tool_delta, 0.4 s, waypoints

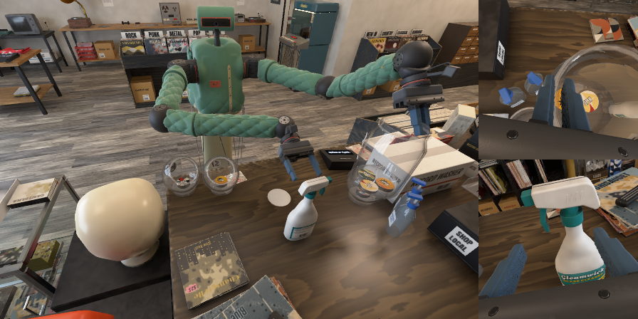R 227 489 525, 26 31 -91, -96 0 -28, 80. L 515 318 523, 12 75 -65, -99 5 -11, 10. Camera 717, 1 63 77, 100 -1 0

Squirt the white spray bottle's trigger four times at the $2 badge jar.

R498503508 L501500498499500499490
